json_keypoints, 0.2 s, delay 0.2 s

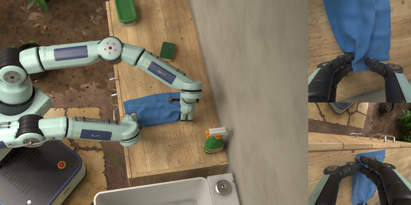R 521 403 848, -27 41 -87, -64 59 49, 0, tips 0 -6 173, 15 9 176, -15 8 176. L 669 607 848, -9 11 -99, -60 79 14, 27, tips 0 25 177, 15 -24 178, -15 -26 178. Camera 1002 -119 2509, -25 36 -90, 81 59 1
{"right": {"points": [554.1, 353.3, 952.2, 527.6, 397.1, 843.2, 514.7, 408.9, 853.0], "thumb": [0.0, -6.0, 173.0], "index": [15.2, 8.8, 176.2], "middle": [-15.2, 8.4, 176.0]}, "left": {"points": [679.1, 593.2, 966.6, 654.4, 625.1, 851.1, 682.8, 588.1, 844.4], "thumb": [0.0, 24.6, 176.6], "index": [15.2, -24.5, 178.1], "middle": [-15.2, -25.5, 177.9]}}

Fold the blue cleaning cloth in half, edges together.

{"right": {"points": [554.3, 353.2, 952.1, 527.6, 397.0, 843.2, 514.7, 408.8, 852.9], "thumb": [0.0, 14.0, 161.7], "index": [15.2, -9.9, 167.1], "middle": [-15.2, -8.9, 167.9]}, "left": {"points": [675.1, 597.8, 967.3, 644.3, 634.6, 853.0, 683.7, 587.1, 844.1], "thumb": [0.0, 33.8, 176.6], "index": [15.2, -32.7, 178.0], "middle": [-15.2, -33.5, 177.8]}}
